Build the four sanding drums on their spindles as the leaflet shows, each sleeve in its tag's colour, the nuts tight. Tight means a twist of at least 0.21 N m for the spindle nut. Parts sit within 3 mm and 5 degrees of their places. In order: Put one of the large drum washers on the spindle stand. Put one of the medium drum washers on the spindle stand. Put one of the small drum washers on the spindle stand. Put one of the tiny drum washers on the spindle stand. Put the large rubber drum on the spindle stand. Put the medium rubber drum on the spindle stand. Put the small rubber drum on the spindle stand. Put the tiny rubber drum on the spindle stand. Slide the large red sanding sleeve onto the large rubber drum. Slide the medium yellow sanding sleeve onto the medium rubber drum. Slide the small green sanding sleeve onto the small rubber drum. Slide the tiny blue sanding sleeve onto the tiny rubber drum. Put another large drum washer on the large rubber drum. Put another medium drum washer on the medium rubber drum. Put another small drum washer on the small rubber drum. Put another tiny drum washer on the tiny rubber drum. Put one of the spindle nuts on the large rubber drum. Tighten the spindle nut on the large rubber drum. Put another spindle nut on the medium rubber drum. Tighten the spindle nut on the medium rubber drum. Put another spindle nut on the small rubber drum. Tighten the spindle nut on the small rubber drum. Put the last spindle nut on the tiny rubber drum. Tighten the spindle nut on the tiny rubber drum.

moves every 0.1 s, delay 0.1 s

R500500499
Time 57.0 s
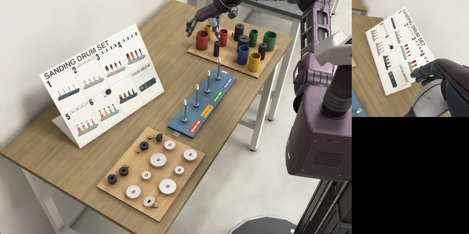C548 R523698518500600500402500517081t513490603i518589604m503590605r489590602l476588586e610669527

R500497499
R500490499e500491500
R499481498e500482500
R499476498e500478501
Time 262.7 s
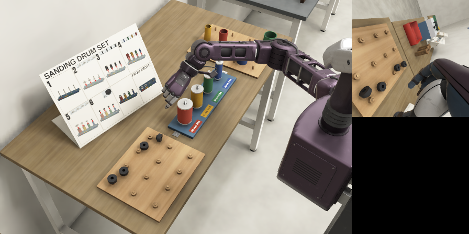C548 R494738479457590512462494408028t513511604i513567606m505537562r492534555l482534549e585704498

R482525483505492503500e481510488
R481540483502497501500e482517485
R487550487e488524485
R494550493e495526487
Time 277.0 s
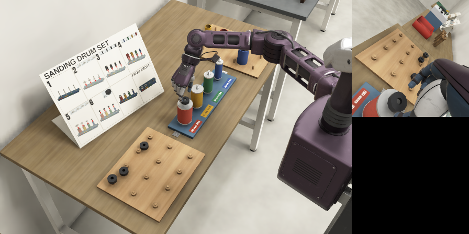C548 R508744494500600500448500415029t512510604i512568605m505537562r492534555l482534549e581695498

Rt500498501i501503501m500500504
Rt500492501i503510501m499503519
Rt500485500i504514500m499522536
Rt501482499i505517498m499544538
Rt501486498i505512498m501548524
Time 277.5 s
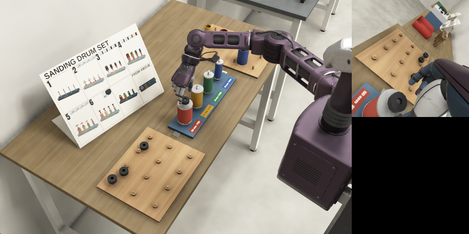C548 R508744494500600500448500415043t512503605i515577606m504540582r492534555l482534549e581695498

Rm501532507
Rm501516500
Ri501501500
hold
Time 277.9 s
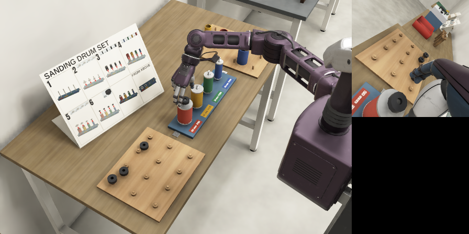C548 R508744494500600500448500415081t513489603i520589604m505587605r492534555l482534549e581695498

hold
hold
Rt500513501i500492501m500492500l501499501
Rt499516501i500488501m500488500
Rt499515501i500487501m500489500
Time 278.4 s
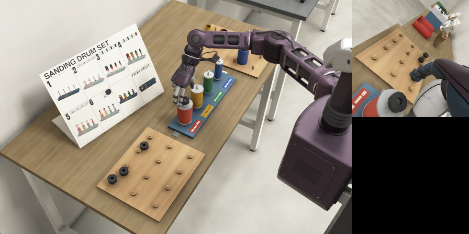C548 R508744494500600500448500415081t513492604i520587605m505588606r492534556l482533549e581695498

Rt500512500i500489500m500489500
Rt500506500i500489500m500488500
Rt500502500i500496500m500493500
Rt500509499i500498499r500500499l500500499
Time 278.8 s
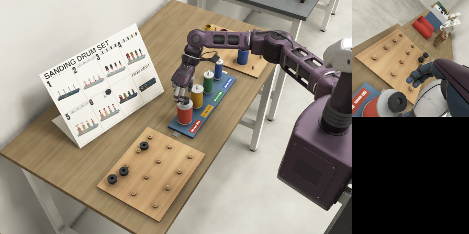C548 R508744494500600500448500415051t513509605i520571606m505573606r492534556l482533550e581695498

Rt500501500m500499500r500501500l500501500
Rt501509499i499494500m500495499r500500499l500500499
Rt500500501i500499500m500499499r500500501l500500501
R500501499t500499500i500498500m500498500
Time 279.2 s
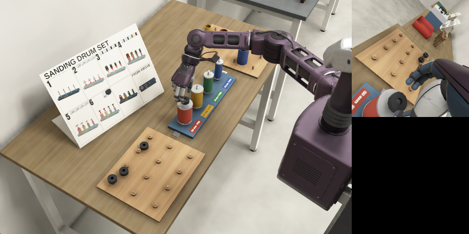C548 R508744494500600500448500415043t513513604i520568605m505568605r492534555l482533550e581695498

R500507498
R501512498
R501514498r500500499
R500513499
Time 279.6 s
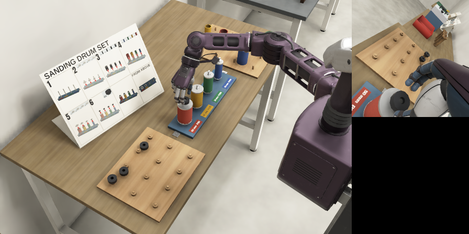C548 R508746494500600500448500415041t513513604i520566605m505567605r492534556l482533550e581697498

hold
R500502498
hold
hold
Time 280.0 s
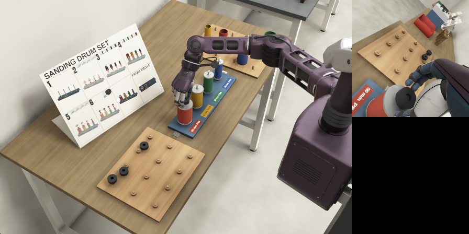C548 R508751494500600500448500415042t513512604i520566605m505566605r492534555l482533550e581699497

Rt500502500i500498500m500497500
Rt500508500i500492500m500492500
Rt500507499i500497500m500497499l500500499
Rt500504500i500496500m500495500
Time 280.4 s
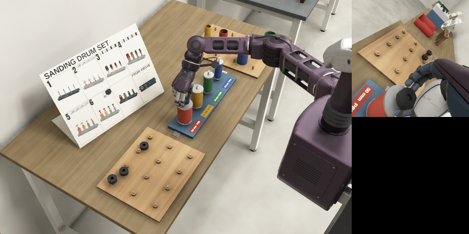C548 R508751494500600500448500415037t513514604i520564605m505563605r492534555l482533550e581699498

Rt500503500i500496500m500495500
Rt500498500m500496500
Rt500498500i500496500m501500500
Rt500504499i500499500m500497499
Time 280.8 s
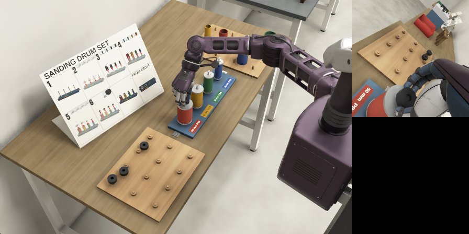C548 R508751494500600500448500415028t513518604i520559605m505559606r492534555l482533550e581699498

Rt501513498i499496499m500493498r500501498l500500499
Rt501518496i499494498m499491497r500500497l501500498
Rt501514497m500493497
R500500499i499493498m500491497r500500498l501501498
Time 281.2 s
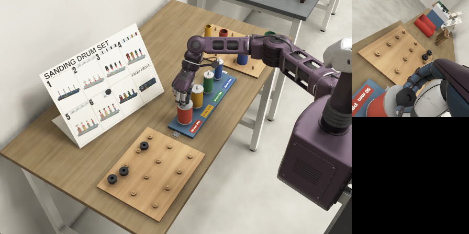C548 R508751494500600500448500415025t513520604i520558605m505558605r492534553l482533548e581699498

Rr500500498l500500498
R500501499500515500500i499494499r500500498
R500501499501536500500r500500498l500500498e532493514
R501501500500548500500t500515497m499492498r500500498
R500501500500549500500t500517496i499493498m499491497r500500498l500501498e527475511
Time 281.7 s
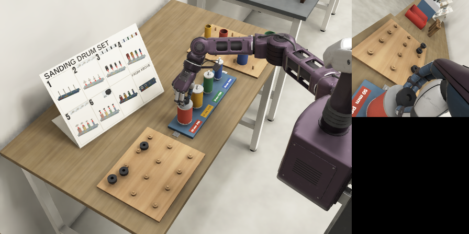C548 R508751494500600501431501428025t513520604i520557605m506558605r492534551l482533546e586698500

R500501500500545500500t501518495i499491498m499489496r500501498
R500501499500541501500t501519494l500501498
R500501499500538501500e502474500
R501501499500537500500r500501499l500501499
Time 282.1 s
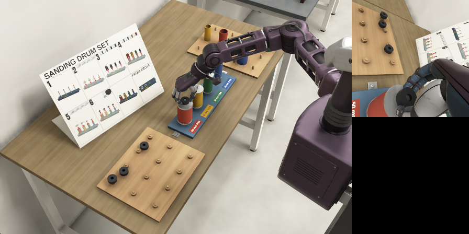C548 R508751493500600501401501483025t513520604i520557605m505558605r492534548l482534544e594688503

R501501499500541500500
R500501500500547500500e487502496
R500501500500552500500
R500501500500554500500
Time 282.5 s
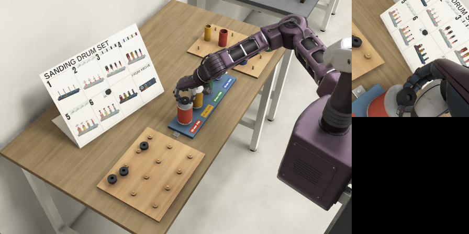C548 R508751493500600500408500539025t512521604i520558605m505559605r492535547l482535543e591684502

R500501499500555500500e460492482
R501501499500557499500e451476473
R501501499500558499500e446469464
R501501499501557499500e450475460
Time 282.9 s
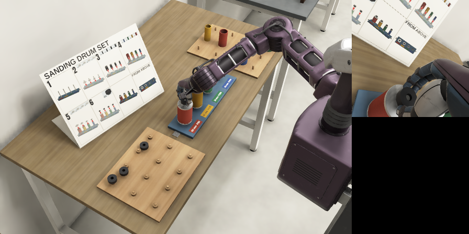C548 R508751494499600499460500592025t513521604i520557605m505558605r492535547l482535543e576681496

R501501499501556499500e453482456
R502501499500554499500e456489454
R501500499500538500500e471494466
R501500499500518500500
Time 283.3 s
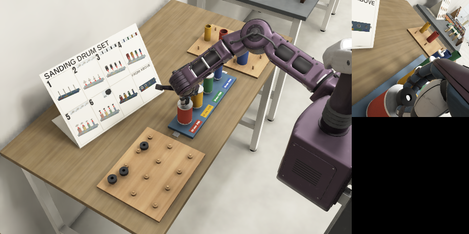C548 R508751494500600500536500593025t513520604i520557605m505558605r492535547l482535543e558672479

hold
hold
hold
Rt501512497i499495498m500494498
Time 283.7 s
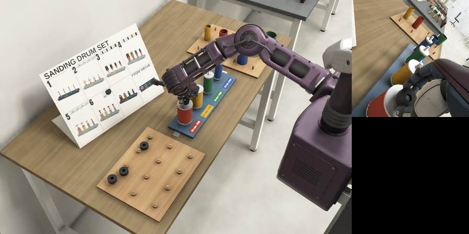C548 R508751494500600500551500586025t512520604i520557605m505558605r492535547l482535543e554672475

Rt500502500i500499500m500499500
Rt500498500i500502500m500502500
Rt500497500i500504500m500504500
Rt500495500i500507500m500506500r500500501l500499501
Rt500495500
Rt500497500r500499505l500498504
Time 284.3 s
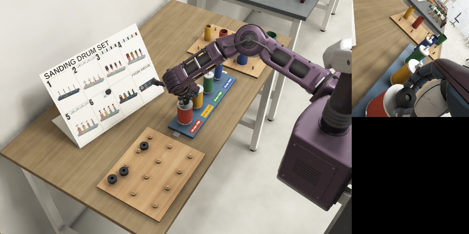C548 R508751494500600500551500586032t513516604i520561605m505561605r492535547l482535543e554672475

Rt500499500r500499504l500499503
R500499498500491500500t500501500l501499505
R500499498500472500500r500500502
R501499499500454500500l501500503e523485521
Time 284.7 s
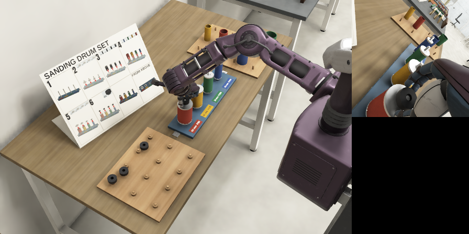C548 R508751494500600500547500588039t513513604i520564605m505564605r492534552l482533547e555672475

R501499499500446500500r500500502e536495535
R501499499500444500500l500500501e542505540
R500500498499444500500r499500502e547516541
R500500498499443501500e552524540
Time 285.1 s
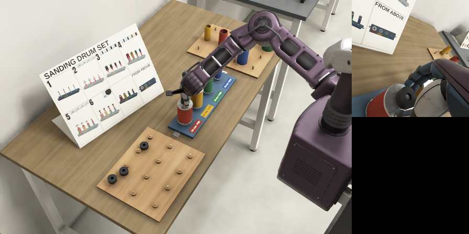C548 R508751494500600500480500598038t513514604i520564605m505564605r492534554l482533550e567669487

R500499499500445501500
R500499500500446501500e539512521
R500499499500449500500
R501500499500453500500
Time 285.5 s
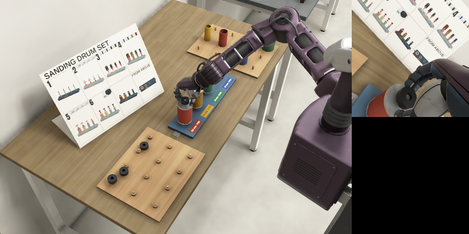C548 R508751493501600500416501555038t513514604i520564605m505564605r491534555l482533550e585675499

R500499499500459501500e508495502
R499499500500466501500e507505503
R498499501500470501500
R499499500500470500500
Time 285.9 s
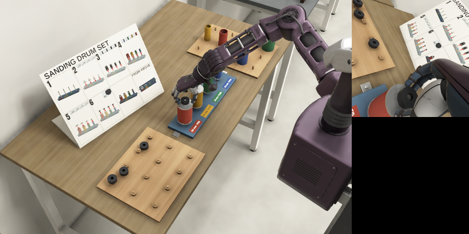C548 R508751493501600501400501500038t513514604i520564605m505564605r491534555l482533550e590675501

R500500500500464500500
R501500499500459500500
R501500498500454500500
R500499498500449500500e466523487
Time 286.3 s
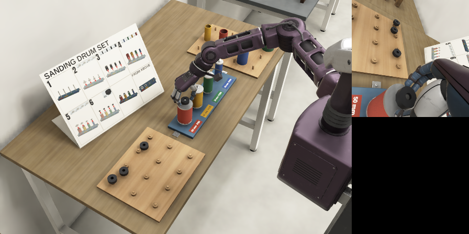C548 R508751494501600500411501454038t513514604i520564605m505564605r491534555l482533550e591689502

R499499497499456501500
R499499497500476501500
hold
hold
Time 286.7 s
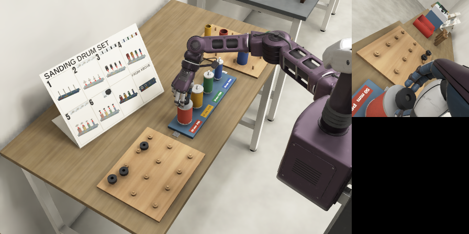C548 R508751493499600499449499414038t513514604i520564605m505564605r491534555l482533550e580696498

hold
hold
hold
hold
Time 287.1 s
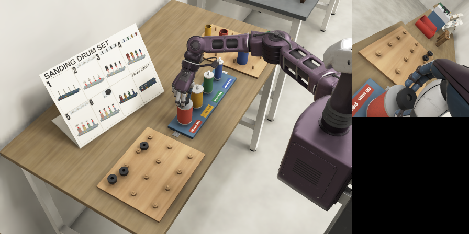C548 R508751494500600500449500414038t513514604i520564605m505564605r491534555l482533550e580696498

R499500499
hold
hold
hold
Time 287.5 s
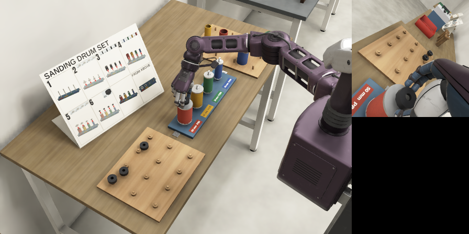C548 R508751494500600500449500414038t513514604i520564605m505564605r491534555l482533550e580696497

Rt500505500i500496500m501495500
hold
Ri500496500m500495500
Rt500504500i500496500m500495500
Rt500499500i500496500
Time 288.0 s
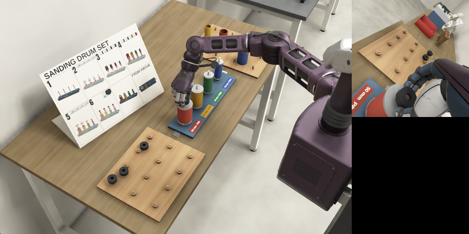C548 R508751494500600500449500414030t513518604i520561605m506560605r491534555l482533550e580696497

Ri500496500m500499500
Rt500507499i499498500m500497499
Rt501517496i499496499m500493497r500500498l500500498
R501499500500503500500t501519496i499493498m500492497l501500498
R500499499500521500500t501513497i499494498m500493497r500500498
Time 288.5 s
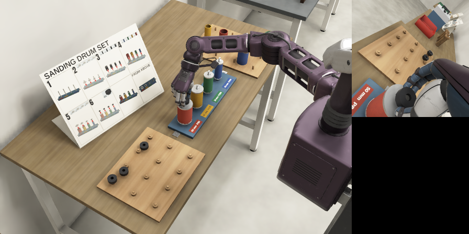C548 R508751494500600500449500414026t513519604i520558605m505558605r491534555l482533550e580696497

R500499499500541500500t501513497i499492498m499491497r500500498l501500498e531485515
R501499499500549500500r500500498
R500499499500548500500t501516496i499491498r500500498l500500498
R499500499500542501500t502518495i499490498m500490497r500500498l500500498e507463501
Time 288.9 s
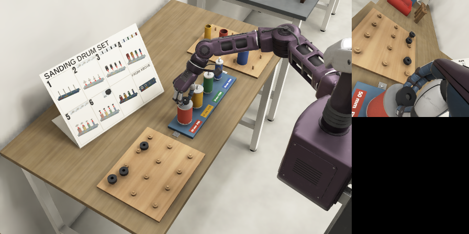C548 R508751494501600500417501445025t512520604i520558605m505558605r491534552l483533547e589690502

R500499498500535501500t502520494i499489497m500489496r500500498
R500499498500531500500i498490497m500490497r500500498l500500498e492466493
R500500498499530500500m500490496r500501498e496484496
R501500497499535500500r500501498l500501498e502508502
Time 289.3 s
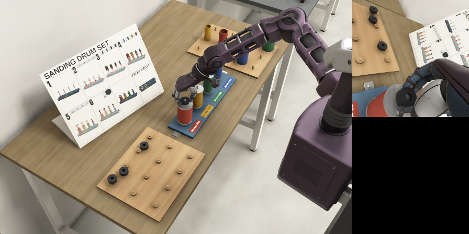C548 R508751494500600501400500493024t512520604i521557605m505557605r491534550l482533545e589676501

R500500498500543500500e502522504
R500499499500551500500
R500499499501555500500e476510492
R499500499501556500500t505519494m500489496r500501499l500501499e465501485
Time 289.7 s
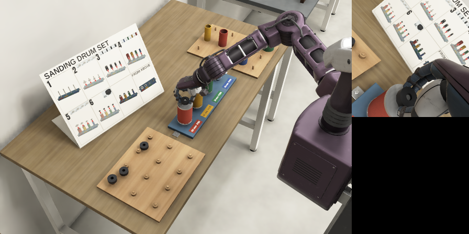C548 R508751494500600499412501548024t511521604i520557605m505557605r492535548l482534543e588681501

R499500498501556500500e457488477
R500500498500557500500e450477467
R500499499500556499500e451477462
R500499499500556499500e454484459
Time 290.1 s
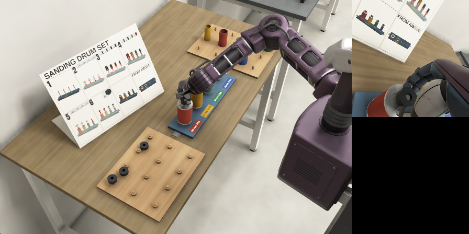C548 R508751494499600499471500596024t512520604i520557605m505557605r492536547l481535543e572677492

R500499499500556499500e457493458
R499499499501545499500e467498464
R499499498500524499500
R499499498500508500500
